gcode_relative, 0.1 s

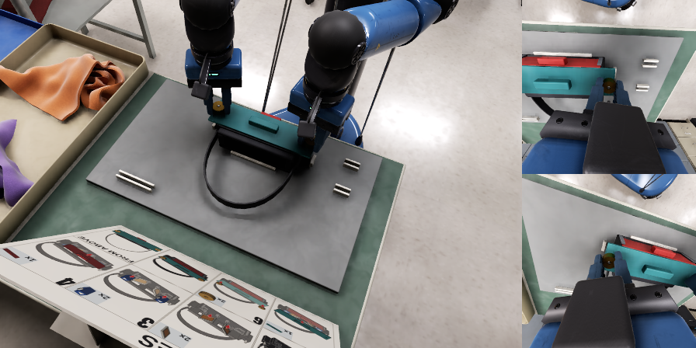R 466 -35 83, 0 0 -100, -60 80 0, 22. L 432 158 84, 1 0 -100, -3 100 0, 22. Base. Camera 825 291 632, -44 -27 -86, -56 83 3

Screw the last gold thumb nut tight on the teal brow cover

T1 G91 G1 X0.0 Y0.0 Z0.0 A0.0 B0.0 C0.0 S37.3
T2 G91 G1 X0.0 Y0.0 Z0.0 A0.0 B0.2 C0.1 S37.3
